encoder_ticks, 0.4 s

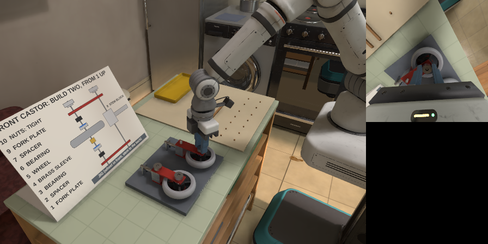R joints -49 38 98 0 45 165, 426 423 884, 0 0 -100, -90 43 0, 24. Torso joints 480. Camera 87 975 1453, 48 -65 -59, -81 -59 -1
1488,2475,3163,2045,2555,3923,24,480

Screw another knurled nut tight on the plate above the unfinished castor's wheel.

1487,2476,3161,2045,2556,3820,34,480
